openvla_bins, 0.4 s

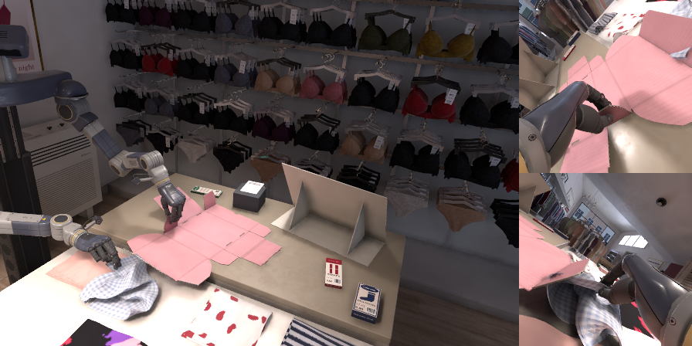R -454 289 1158, 58 82 -1, 66 -47 -59, 0, tips 13 37 125, 20 51 126, 7 50 126, -10 43 56, -22 42 51. L -337 179 1405, -7 91 41, -83 -28 48, 0, tips 16 -39 123, 25 -51 125, 8 -51 125, -10 -43 56, -22 -42 51. Base. Camera 820, 7 -91 -41

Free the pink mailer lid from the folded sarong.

119 133 118 128 128 128 0 128 129 127 127 127 128 128 127 127 128 128 128 128 128 128 128 128 128 128 128 128 0 128 128 128 128 128 128 128 128 128 128 128 128 128 128 128 128 128 128
